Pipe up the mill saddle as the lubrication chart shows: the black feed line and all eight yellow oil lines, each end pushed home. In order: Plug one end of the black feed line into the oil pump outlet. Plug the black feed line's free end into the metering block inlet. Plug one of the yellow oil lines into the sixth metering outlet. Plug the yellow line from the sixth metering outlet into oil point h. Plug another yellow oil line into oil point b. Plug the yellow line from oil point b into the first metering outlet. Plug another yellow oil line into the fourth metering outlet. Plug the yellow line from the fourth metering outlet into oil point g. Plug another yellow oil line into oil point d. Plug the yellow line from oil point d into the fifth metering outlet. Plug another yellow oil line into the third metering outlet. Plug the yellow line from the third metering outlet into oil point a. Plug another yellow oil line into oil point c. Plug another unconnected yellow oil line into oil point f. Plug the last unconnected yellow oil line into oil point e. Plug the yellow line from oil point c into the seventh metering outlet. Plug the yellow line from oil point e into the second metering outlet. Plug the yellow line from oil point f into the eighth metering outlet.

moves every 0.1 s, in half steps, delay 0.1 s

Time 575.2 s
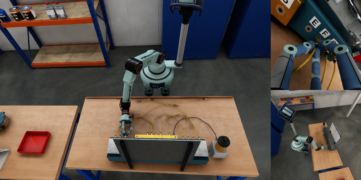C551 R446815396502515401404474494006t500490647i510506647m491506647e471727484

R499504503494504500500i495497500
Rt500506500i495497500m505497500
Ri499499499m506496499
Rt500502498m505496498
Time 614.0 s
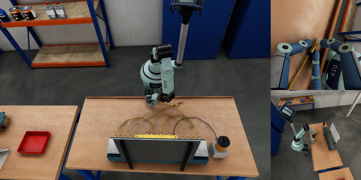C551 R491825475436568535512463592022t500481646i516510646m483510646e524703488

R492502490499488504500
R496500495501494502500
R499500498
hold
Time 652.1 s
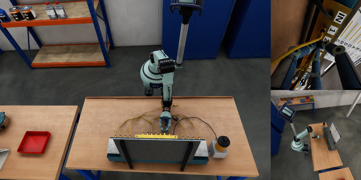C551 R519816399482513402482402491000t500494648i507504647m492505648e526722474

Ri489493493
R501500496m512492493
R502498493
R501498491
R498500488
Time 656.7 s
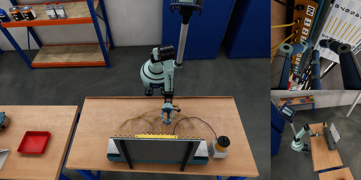C551 R524798407486515402480403488019t500483647i515509647m485508647e527705487

R512486532517478481500
R511484536518476480500
R512484538520476480500t500499500m500501500
R511486536520476480500
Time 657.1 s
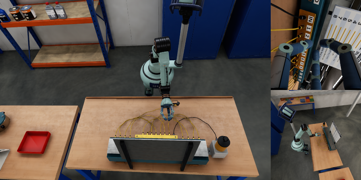C551 R527795414504528404470409472019t500483647i516509647m485508647e521695497

R513488536520474480500
R514486538520474480500
R514486538518474480500m499500500
R513492536519474482500
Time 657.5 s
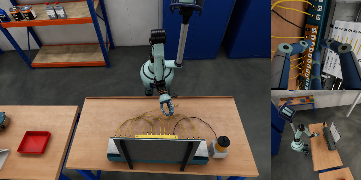C551 R530793423526539412464419454020t500482647i516509647m485509647e515688508

R511500536520472484500
R510506534519470489500
R511512530519468495500
R510516528518468498500
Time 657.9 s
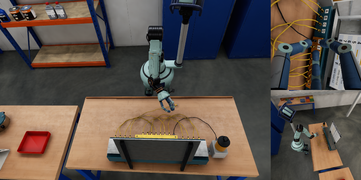C551 R534793431547547425468430436021t500482647i516509647m484509647e511685514

R509518531518466498500
R511520530516466498500
R513522529516468498500
R515520529518468498500
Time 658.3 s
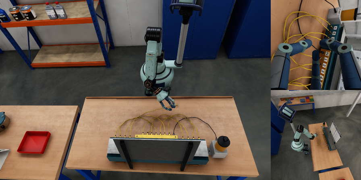C551 R537797438563555445485439422021t500482647i516509647m484509647e508686512

R512520527518466498500
R512522527518466498500
R511522530518466498500
R511522530518468498500
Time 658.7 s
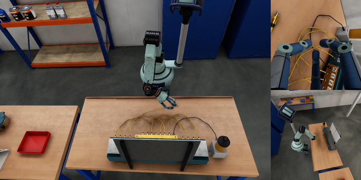C551 R540802445575560470505451413021t500482647i516509647m484509647e506689507

R512524532516468498500
R514528533511466500500
R516534539506464504500
R518542543502464506500
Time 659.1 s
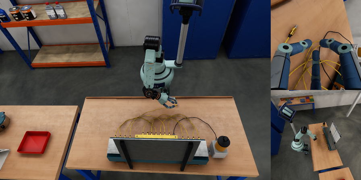C551 R542808453579561496527459413021t500482647i516509647m484509647e505694500

R517546541500466506500
R517548530499476504500
R514548520501486504500
R510542511501494502500
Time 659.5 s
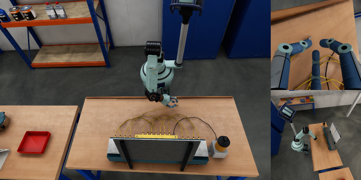C551 R546818462576564512546461420021t500482647i516509647m484509647e506699493

R506532504
R503518501
hold
hold
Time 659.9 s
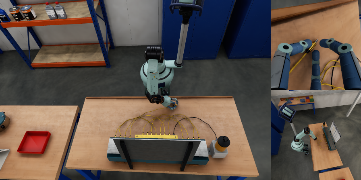C551 R547824463575564514547461421021t500482647i516509647m484509647e507704488

hold
R502508499500498500500
R506516498500496500500
R503514497
R501510497
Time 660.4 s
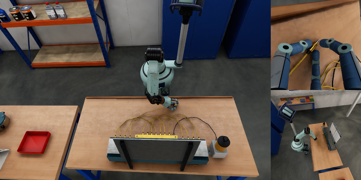C551 R548826463575564515549461422019t500483646i516509647m484509647e507705487

Rt500498501
Rt500502501i496498499m503497500
R501506497t500500501i495497498m503497499
Rt500501500i493496497m505495498
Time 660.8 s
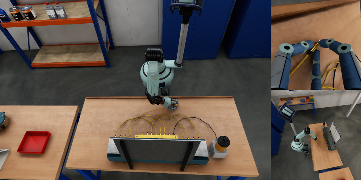C551 R548826462575564515549462422014t500487645i514508647m487510646e507706486

hold
Rt500501500
hold
hold
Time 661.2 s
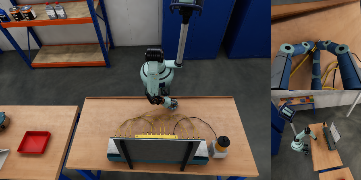C551 R548826463575564515549462422009t500488645i509505644m488509646e507706486

hold
R494502502
R486502507500502500500
R471502515500504500500
R461502521
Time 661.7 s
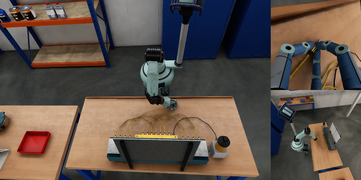C551 R547826463575564515548462421008t500488645i508505644m488509646e506706486

R457502522500504500500
R456502520
R465500515501502502500m503494498
R474500510501502502500
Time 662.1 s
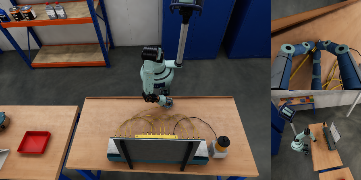C551 R538827467576564513546461420008t500488645i508505644m488510646e500705488

R486502507
hold
R498502501500500500500
hold
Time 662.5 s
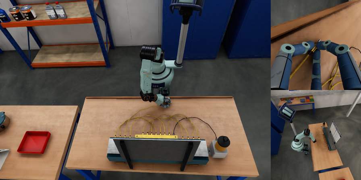C551 R534826469576564512545462419008t500488645i508505644m488509646e498704489

R500500500
R500494500
R498488501499502498500
R495480510501506496500i500500501m502497499
R488478526501510491500
